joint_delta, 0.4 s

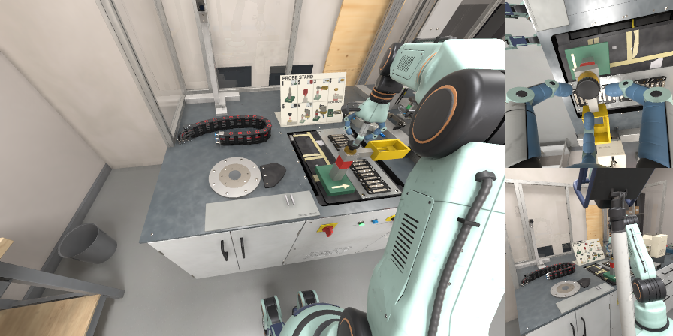R joints 28 24 69 4 79 11, 487 -253 1110, 0 0 -100, 76 -64 0, 53, tips 0 -34 136, 30 17 136, -30 17 136. Torso joints 250. Base. Camera 52 199 1497, 66 -10 -74, -14 -99 0

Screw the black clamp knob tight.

R499501546502449502501t500500500i500500500m500500500 B500500500
